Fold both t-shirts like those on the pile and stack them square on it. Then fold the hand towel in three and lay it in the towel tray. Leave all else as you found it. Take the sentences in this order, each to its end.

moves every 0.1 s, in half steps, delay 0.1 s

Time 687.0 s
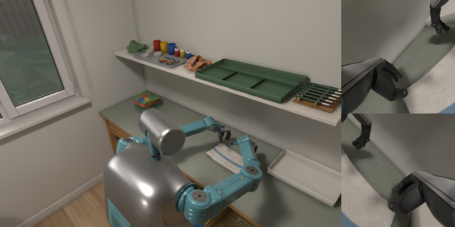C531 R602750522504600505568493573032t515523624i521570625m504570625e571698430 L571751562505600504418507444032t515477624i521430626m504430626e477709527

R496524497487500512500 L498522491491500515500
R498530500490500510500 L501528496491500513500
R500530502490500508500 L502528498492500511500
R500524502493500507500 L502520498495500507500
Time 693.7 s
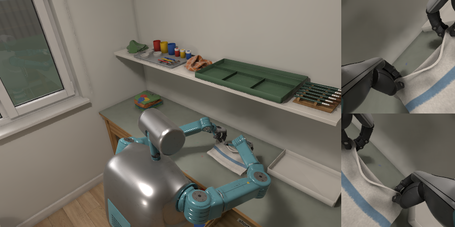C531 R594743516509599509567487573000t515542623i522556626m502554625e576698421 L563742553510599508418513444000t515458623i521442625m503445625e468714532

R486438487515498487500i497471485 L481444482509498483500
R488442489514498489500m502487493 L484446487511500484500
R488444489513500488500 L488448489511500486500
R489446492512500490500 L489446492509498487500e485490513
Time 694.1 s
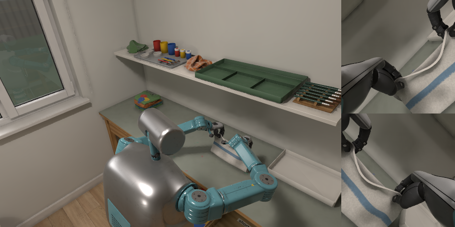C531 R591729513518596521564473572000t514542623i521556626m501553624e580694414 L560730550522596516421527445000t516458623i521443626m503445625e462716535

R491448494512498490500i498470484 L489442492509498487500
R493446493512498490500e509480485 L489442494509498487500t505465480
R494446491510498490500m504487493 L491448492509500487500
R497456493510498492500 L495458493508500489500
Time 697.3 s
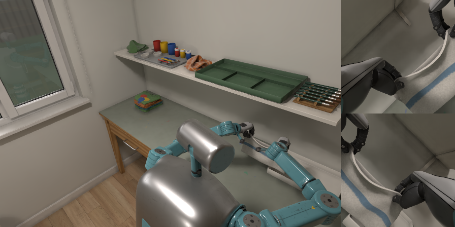C531 R634712483529590533560456567000t514543623i521556626m501553625e622689382 L602713520535590525427543447000t516458623i522442626m503445625e500713512

B516438499
B516440499
B515444499
B513450499
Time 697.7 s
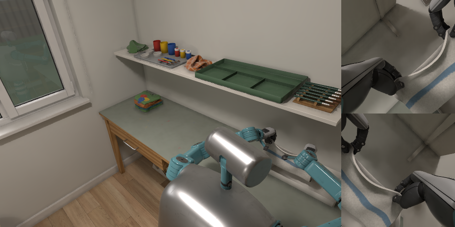C531 R658712467529590533560456567000t514543623i521556626m501553625e647689366 L626713504535590525427543447000t516458623i522442626m503445625e524713496

B511457500
B510464500
B508472500
B505481499
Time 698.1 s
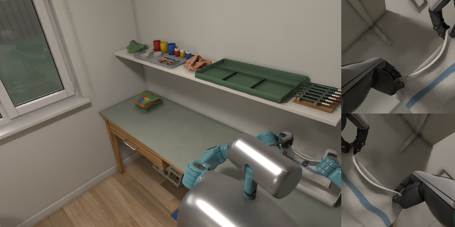C531 R674712456529590533560456567000t514543623i521556626m501553625e664689355 L642713493535590525427543447000t516458623i522442626m503445625e542713485

B502490499
hold
hold
hold
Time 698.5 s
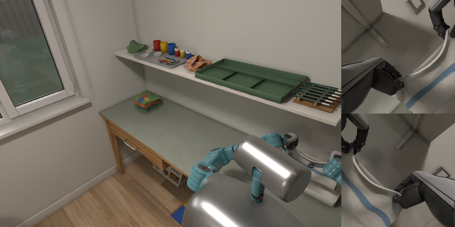C531 R677712454529590533560456567000t514543623i521556626m501553625e669689351 L645713491535590525427543448000t516458623i522442626m503445625e547713482

hold
hold
hold
hold
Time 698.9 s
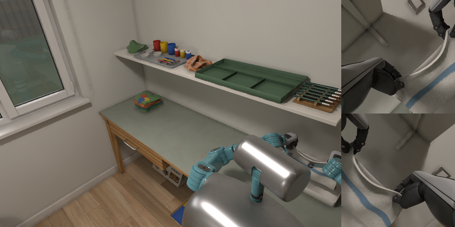C531 R677712454529590533560456567000t514543623i521556626m501553625e668689351 L645713491535590525427543448000t516458623i522442626m503445625e546713482

hold
hold
hold
hold
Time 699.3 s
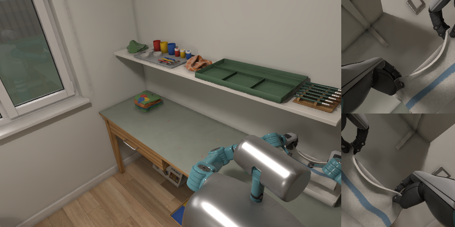C531 R677712454529590533560456567000t514543623i521556626m501553625e669689351 L645713491535590525427543448000t516458623i522442626m503445625e547713482

hold
hold
R500512502 L497512504
R497526506 L495524505
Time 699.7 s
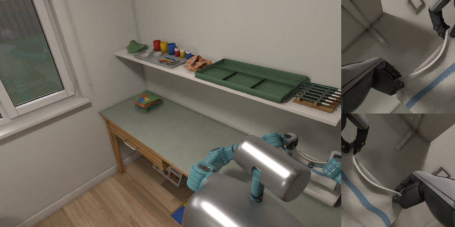C531 R677712454529590533560456567000t514543623i521556626m501553625e669689351 L645713491536590525427543448000t516458623i522442626m503445625e547713482

R496538509 L492538509
R498542512 L492544509
R498546510 L494546509500498500500
R498544508 L498542508
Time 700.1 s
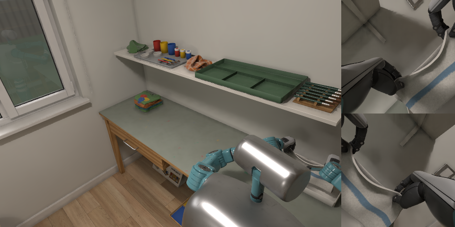C531 R677720456529590533560456567000t514543623i521556626m501553625e668693353 L644721493535590525427543447000t516458623i522442626m503445625e543717481

R505540507 L501538506
R510538510498500500500e495510507 L505534507
R515534515 L511530514500500502500
R519532518498500502500 L519530520
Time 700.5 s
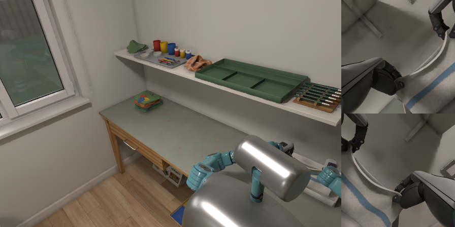C531 R678729458529590532560457567000t514543623i521556626m501553625e666697354 L644729494535590525427543447000t516458623i522442626m503445625e541721480

R526534525 L528532526500500502500
R535534531500500502500 L537534532498500502500
R540536536500500502500 L542534537498500502500
R544540537498500502500 L543538541500500502500
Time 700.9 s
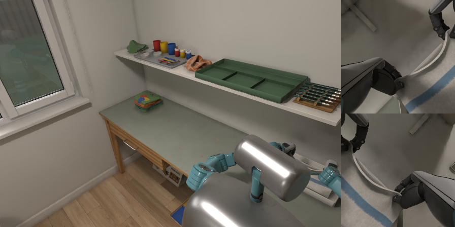C531 R684736464527591531561459568000t514542623i521556626m501553625e664700358 L651736500533591524426541446000t516458623i522442626m503445625e545721478

R542546537498500502500 L541542541499500504500
R539550532497500504500 L538548534497500504500
R533550527497500504500 L531548527497500504500
R528550522497500504500 L525548519497500504500
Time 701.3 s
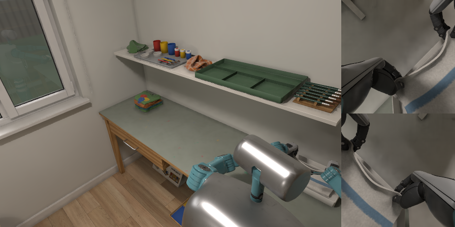C531 R692746471525592529562462569000t514542623i521556626m501553625e659703367 L659746508531593522425538446000t516458623i522442626m503445625e553719475

R519546516498502502500 L520544514
R512540513498502502500t506536479 L514540513498498502500
R506528509498500502500 L508532510497500504500
R505520505498500502500 L505522505
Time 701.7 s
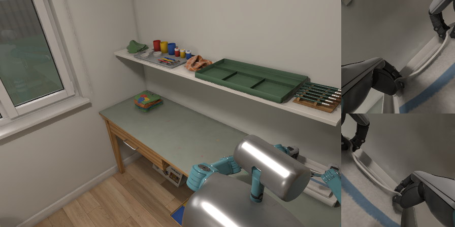C531 R696755475524593527563465569000t514542623i521556626m501553625e653705374 L663755511528594521424535445000t516458623i522442626m503445625e559718471

R504512501498500502500 L504510501
R500504500
L500502500
hold
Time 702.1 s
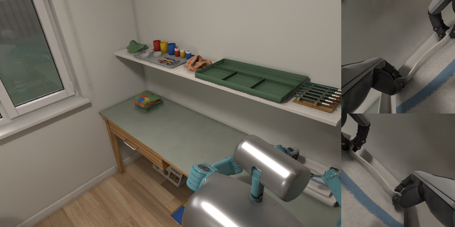C531 R696757475523594526563466570000t514543623i521556626m501553625e651706376 L663757511528594520424534445000t516458623i522442626m503445625e561717469

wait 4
L498500502
hold
hold
hold
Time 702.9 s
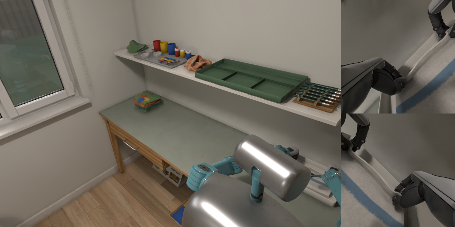C531 R696757475523594526563466570000t514543623i521556626m501553625e651706376 L663757511528594520424534445000t516458623i522442626m503445625e561717470

R502502502t506533482i498472486m504488494 L502502502t504468482i498526487m501513494
R504502503t503519492i499483493m504494497 Lt502482492i498516493m501506497
R505500505502500498500t501497500i500500498m502504500 L504500503t500502500i500501498m501497499
R505498505t500495501i499500499m501503500 L505500505500498498500t500506501i501500499m502497500
R505498505502500498500t499488502i498506499m500508500 L505498505t500513502i501494500m501492500
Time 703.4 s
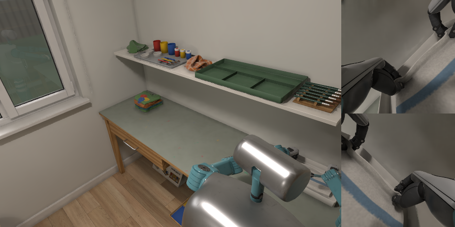C531 R697757475523594526563466570000t516542623i523556626m504554625e650706377 L663757512528594520424534445001t515459623i520442626m503444625e562717469

R503494505503500496500t499491502i499503500m500505500 L505496505502500498500t500510502i500496501m501495501
R503494505t499487501i499507500m500508500 L504496503503500496500t500514501i500492500m500492500
R503492505t500492500i500502500m500502500 L504496503t500508500i500498500m500498500
R501486504502500498500t500488499i500506500m500505500e506488501 L504488503502500498500t500512500i500494500m500494500
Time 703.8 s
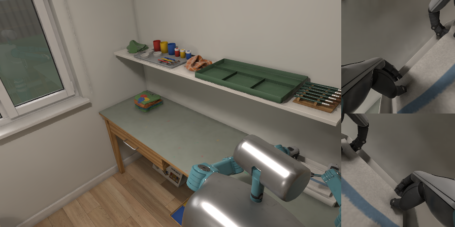C531 R698756476525593527562463569016t515531625i521562625m504563625e650706378 L664756513529593522425536445020t515471625i521436626m504436625e562717469

R501478504t500493499i500502500m500501500e511486496 L504478503502500498500t500507500i500498500m500498500
R504468503502500498500t500495500i500507500m500507500e511486494 L502472502t500507500i500495500m500495500e495488513
R502464500t500501500i500504500m500504500e514484491 L500466502500500498500t500499500
R497458493t501500500i500505500m500505500 L495458495t500497500i500497500m500497500
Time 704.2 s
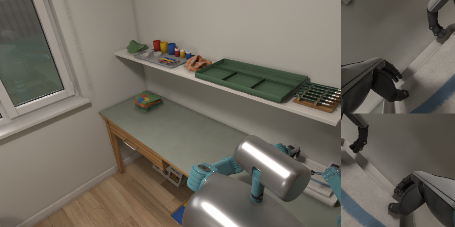C531 R698752477525592529562462569031t515521624i521567625m504567625e651703378 L665753513530593523425538445035t515482625i521431625m504431625e562715470

R490458488 L488456487500500502500i500498500m500498500
R488462487498500502500 L486460487
R487470491 L485470491498500502500
R493484495 L491486494
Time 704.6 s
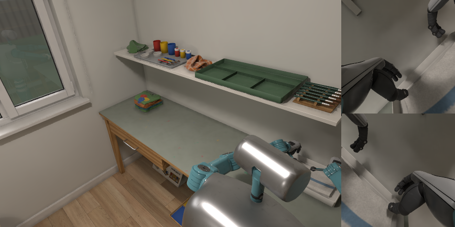C531 R697743475525592529562462569035t515521624i521572625m504572625e656700373 L663744511530593523425538445036t515479625i521428626m504428625e559714474

L498496498
hold
hold
hold
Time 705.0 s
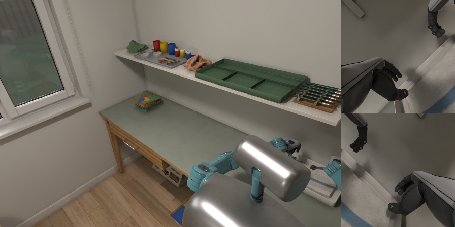C531 R696741475525593528562462569036t515521624i521572625m504572625e657699372 L662742511530593522425537445036t515479625i521428626m504427625e558714474

hold
R492488490t500497501i500503500m500503500 L489488492t500502500i500498500m500498500
R483474480498498502500 L476474485500502502500
R478460467497498504500t500494500i500507500m500507500 L463462479497502504500t500507500i500493500m500493500
R474456458495498503500t500499500i500502500m500502500 L454456473497502504500t500502500i500498500m500498500
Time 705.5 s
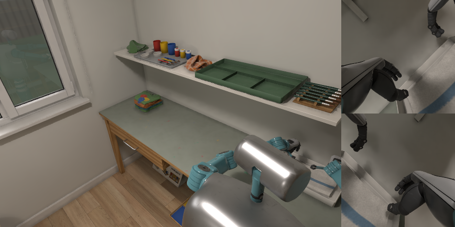C531 R694739473525593528562463569040t515519625i521574625m504574625e659698369 L660739509529593522425537445039t515480625i521426626m504426625e556714476

R471456451495498503500t500494500i500506500m500506500 L449454472497504506500t500506500i500494500m500494500
R467458449495496505500t500498500i500502500m500502500e528472450 L445456471497504506500t500502500i500499500m500499500
R466462446495496505500t500493500i500507500m500507500e524472452 L445460471497502506500t500507500i500493500m500494500
R466466446495498505500t500498500i500501500m500501500e519478453 L445464469497502506500t500502500i500499500m500499500
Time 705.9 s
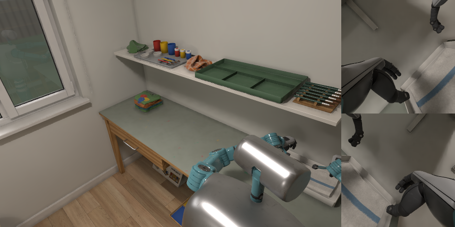C531 R687728462521594525561467572051t515514625i521580625m504580626e665693359 L648729502527594519422533446050t515486625i521421626m504420625e547714481

R466470444495498505500t500494500i500506500m500506500e517482454 L449468470495504505500t500506500i500494500m500494500
R464474444495496505500t500498500i500502500m500502500e517484454 L449474470495504505500t500502500i500498500m500498500
R464478442495496503500t500493500i500507500m500507500e515486454 L447478467497504506500t500507500i500493500m500493500e466492518
R463480440495496503500t500497500i500502500m500502500e511486453 L445480467497504506500t500503500i500498500m500498500e464490515
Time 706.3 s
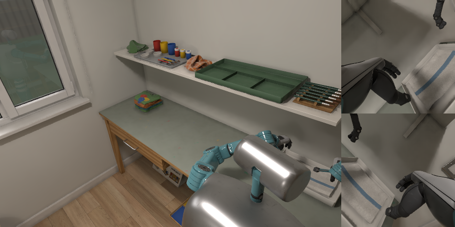C531 R680723451519595524561470574061t515509625i521585626m504585626e669689349 L638723497525595517420530447060t515490625i522416626m504416626e540713484

R461480437495496505500t500493500i500506500m500507500 L441480466497504506500t500507500i500494500m500493500
R460478435493496505500t500497500i500503500m500503500 L439482466495504505500t500503500i500497500m500497500
R459478437t500492500i500508500m500508500 L437484465495502505500t500508500i500492500m500492500
R457482439495498503500t500496500i500503500m500503500 L433484467497502506500t500504500i499496500m500497500
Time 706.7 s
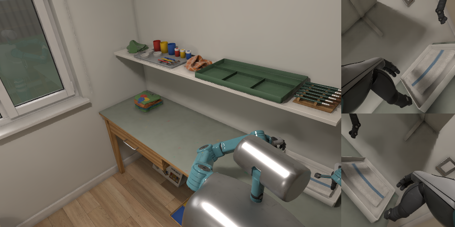C531 R671718436516597521559474576073t515503625i521591626m504591626e671687339 L624718488522597514418526449072t515497625i522409626m504409626e532712487

R455486436495496505500t500492500i500507500m500507500 L430484462497504506500t500508500i499493500m500492500
R456490434493496505500t500496500i500504500m500504500e503484456 L432486460497504506500t500504500i500496500m500496500
R462496444t500492499i500508499m500509500 L443492466497502506500t500508499i500492499m500492500
R474498458495498503500t500493498i500507498m500508499 L456498475497502506500t500508498i500492498m500491499
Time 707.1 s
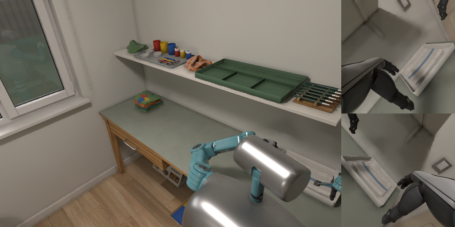C531 R662715423514597518558477578089t515494625i521599626m504599626e672684329 L610715480520597512416523451089t515505625i521401626m504402626e524711489

R486500479 L474500487
R495500493
Ri500501500 Lm500499500
hold
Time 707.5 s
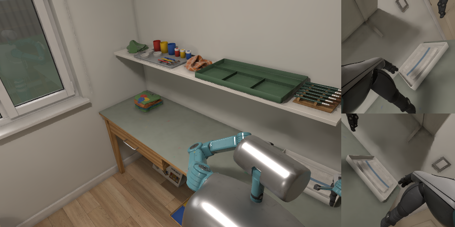C531 R659715419512598517557479579096t515488623i521606624m504606625e672684326 L605715478518598511415521451096t515512623i521397625m504394625e520711490

hold
hold
hold
hold
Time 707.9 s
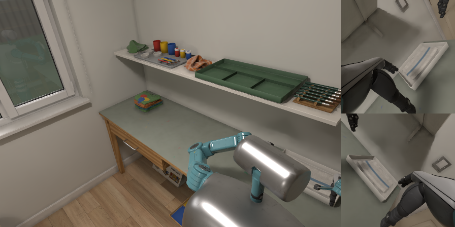C531 R659715419512598517557480579096t515488623i521606624m504606625e672684326 L605715478518598511415521451096t515513623i521397625m504393625e520711490

hold
hold
hold
hold
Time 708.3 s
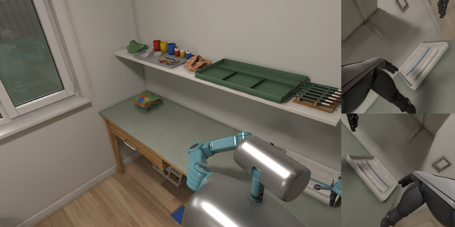C531 R659715419512598517557480579096t515488623i521606624m504606625e672684326 L605715478518598511415521451096t515513623i521397625m504393625e520711490

hold
hold
hold
hold
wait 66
done
